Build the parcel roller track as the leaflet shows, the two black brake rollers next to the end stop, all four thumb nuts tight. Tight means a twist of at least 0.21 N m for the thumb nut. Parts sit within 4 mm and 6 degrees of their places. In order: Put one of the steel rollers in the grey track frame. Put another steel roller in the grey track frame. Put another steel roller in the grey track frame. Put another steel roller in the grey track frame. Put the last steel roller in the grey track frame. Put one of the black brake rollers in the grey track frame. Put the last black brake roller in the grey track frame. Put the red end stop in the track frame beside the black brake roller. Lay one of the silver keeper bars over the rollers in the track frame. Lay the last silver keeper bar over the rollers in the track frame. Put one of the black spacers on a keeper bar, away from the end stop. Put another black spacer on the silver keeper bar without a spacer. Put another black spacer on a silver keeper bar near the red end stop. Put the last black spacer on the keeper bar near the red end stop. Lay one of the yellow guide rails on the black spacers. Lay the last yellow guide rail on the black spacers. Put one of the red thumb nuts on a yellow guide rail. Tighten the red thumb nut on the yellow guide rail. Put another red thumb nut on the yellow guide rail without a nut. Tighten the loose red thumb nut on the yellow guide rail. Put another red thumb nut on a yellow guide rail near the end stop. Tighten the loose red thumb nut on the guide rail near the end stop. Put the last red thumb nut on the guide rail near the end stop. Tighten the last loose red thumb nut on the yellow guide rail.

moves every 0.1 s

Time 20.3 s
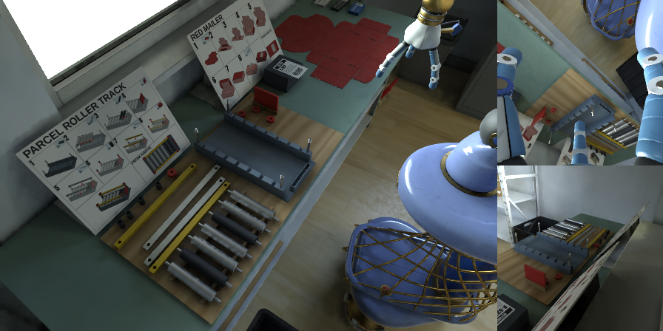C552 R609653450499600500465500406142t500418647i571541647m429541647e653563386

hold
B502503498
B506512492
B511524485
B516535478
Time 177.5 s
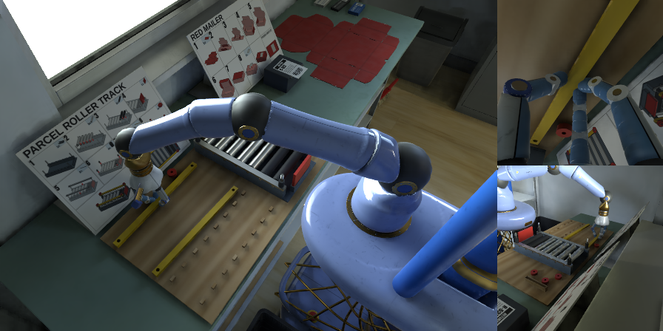C552 R427719385500600500417500556008t500475646i505502646m495502646e500623372

R508475505500504500500
R509475507500505500500
R507484505500504500500
hold
hold
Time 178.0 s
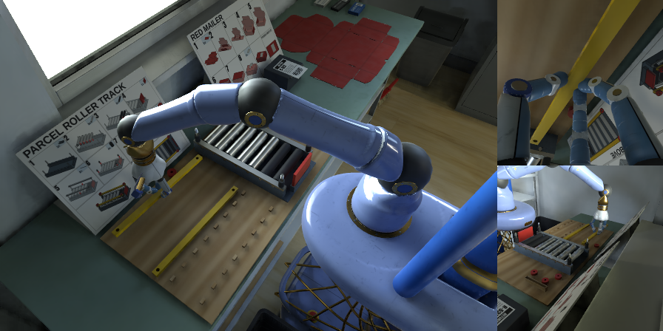C552 R430712387500600500421500561008t500475646i505503646m495503646e503615373

hold
R506488505500503500500
R514477511500506500500
R526471519500512500500
R535472526500518500500
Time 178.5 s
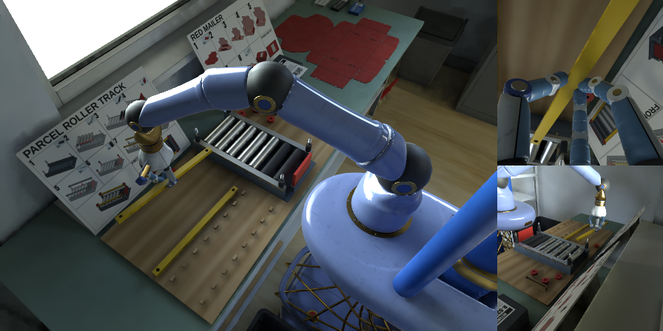C552 R438703393499600500429499571008t500475646i505503646m495503646e507606374

R541475531500522500500
R544478533500523499500
R545482533500523499500
R545484533499523499500
R546486534499524499500
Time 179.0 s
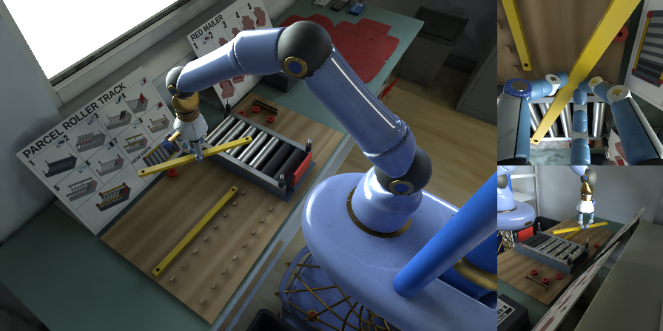C552 R461693410499600500464500593008t500475646i505503646m495503646e522589378

R546487535500524499500
R547489535500523499500
R547491534500523499500
R546492535500524499500
R546493534500524499500
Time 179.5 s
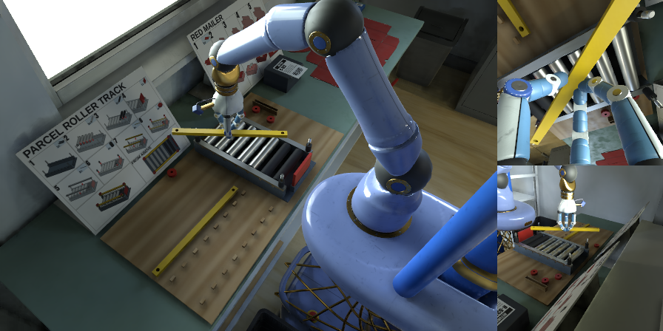C552 R485688429499600500507500600008t500475646i505503646m495503646e533581382

R547495535500524499500
R547496535500525499500
R546499534500525500500
R544502532500524500500
R535506526501520499500
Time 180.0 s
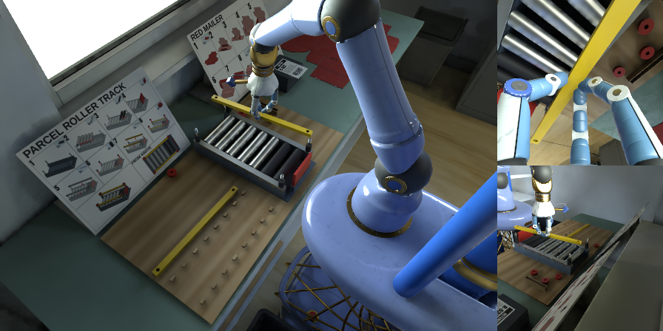C552 R509688447499600500549501587008t500475646i505503646m495503646e541578388

R524509518501514499500
R512507509
R504502503500502500500
hold
hold
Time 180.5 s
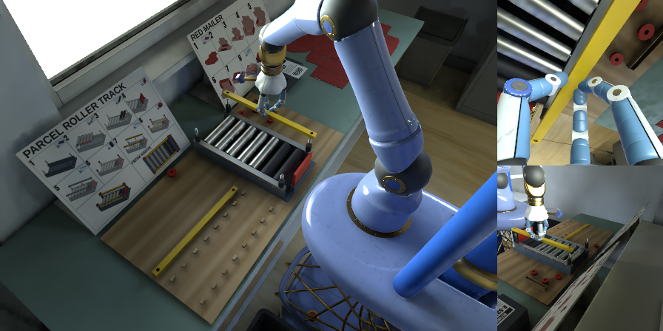C552 R513691450500600500557500582008t500475646i505503646m495503646e541580391

hold
hold
R499506499499500499500
R499512499
R499513500499500499500
R500510500
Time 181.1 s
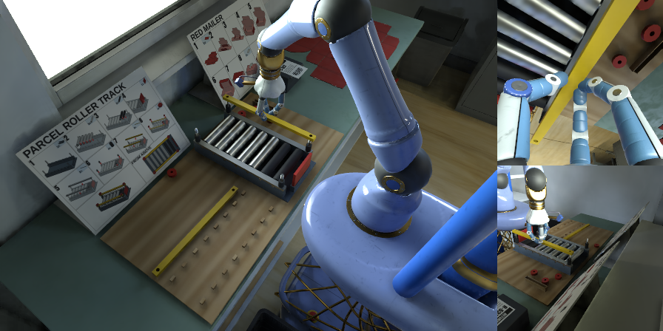C552 R513695450501600499557500582008t500475646i505503646m495503646e539582392

hold
R500502500
hold
R500499500
R500500500
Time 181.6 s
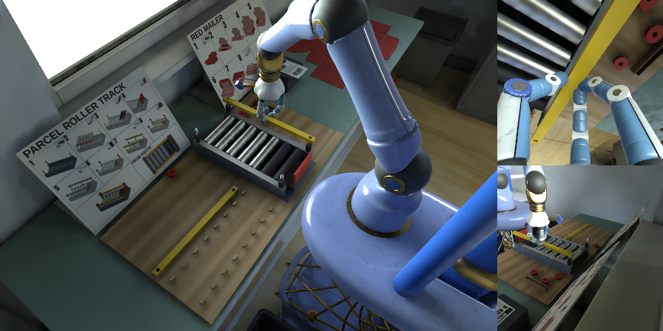C552 R513696450501600499557500582008t500475646i505503646m495503646e538583393

R500508500
R500516500
R500513500
hold
hold
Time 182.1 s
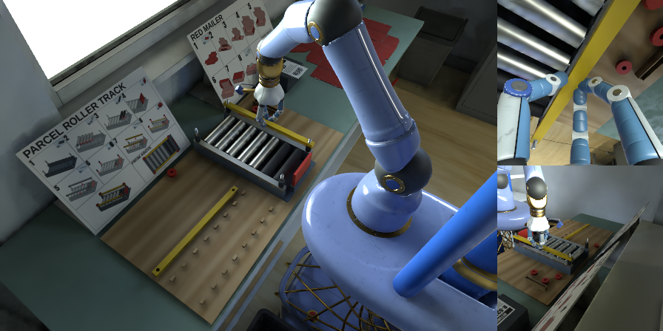C552 R513701450501600499557500582008t500475646i505503646m495503646e536585395

hold
R500500500t500507496i484491488m516491488
Rt500485499i505503501m495503501
Rt500486499
Rt500485499
Rt500495501
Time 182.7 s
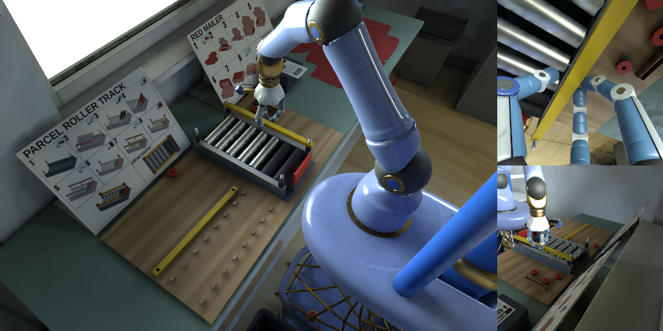C552 R513701450501600499557500582024t500461645i509505646m491505647e537585395

Rt500502501
Rt500505502
Rt500505501
hold
hold
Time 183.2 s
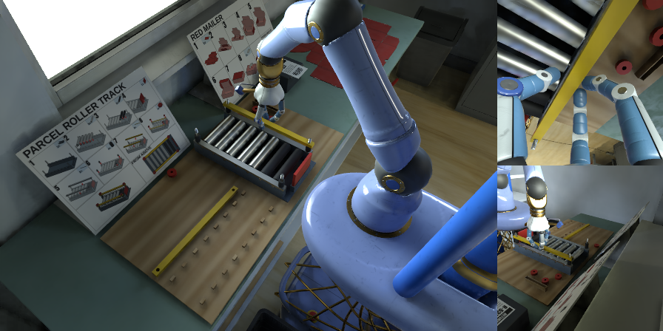C552 R513701450501600499557500582023t500464647i510505647m490505647e537585395

hold
R499488499
R496477495
R486477479
R476486463500498500500
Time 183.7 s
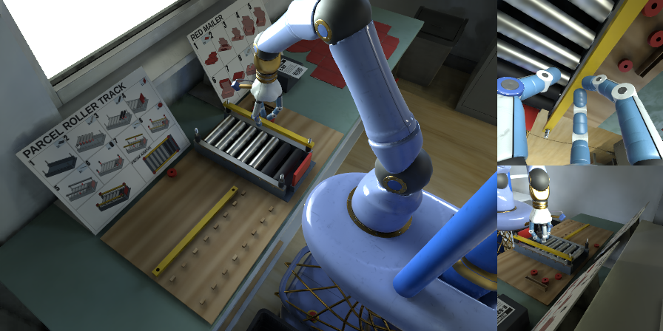C552 R509694444501600499557500582023t500464647i510505647m490506647e538581390

R470493453500492500500
R468497450500484500500
R468499450500475500500
R468501450499468500500
R468503451499463500500
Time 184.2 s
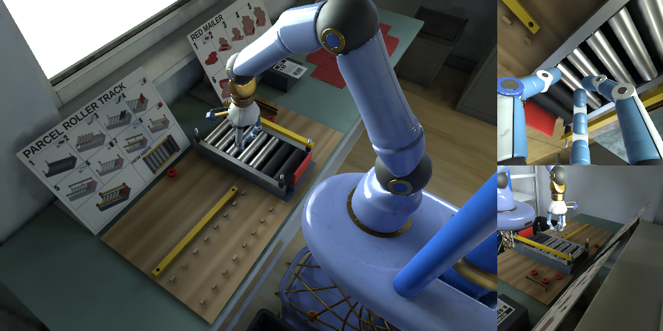C552 R492693418501600500519500598023t500464647i510505647m490506647e537577377

R468504451499460501500
R468505450499459501500
R469506450499458500500
R468508451499459500500
R468510451499461501500
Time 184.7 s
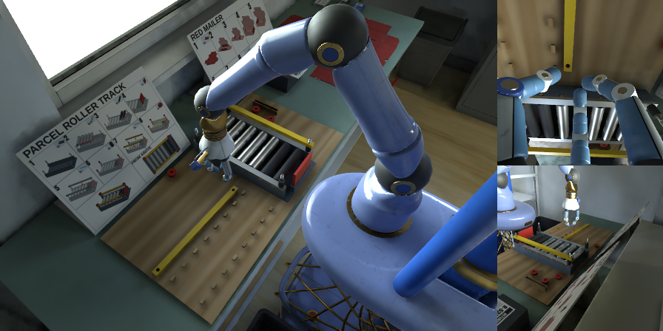C552 R475696391501600500446501584023t500464647i510505647m490506647e532579371

R469512451499465501500
R469515452500470501500
R470519454500481501500
R473523458
R481524470
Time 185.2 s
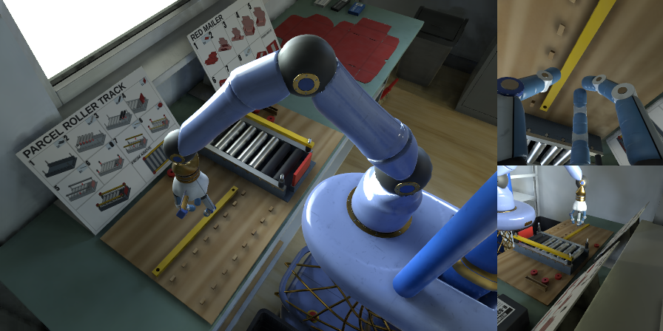C552 R460706367501600500419500559023t500464647i510505647m490506647e521587364

R489523483500500501500
R496514493
hold
R500500500
hold
R500499500
